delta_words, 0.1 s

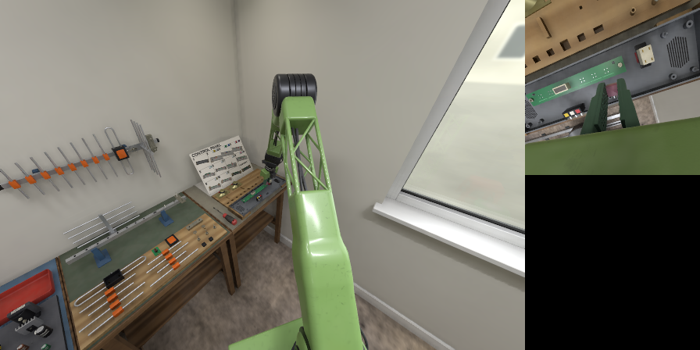R 23 702 933, -17 96 20, 74 -1 67, 17. Base. Camera 761, 0 56 83, 100 0 0

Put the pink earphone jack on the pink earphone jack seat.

R right 5 down 16 near 34 tipnear 1 ccw 6 close 16
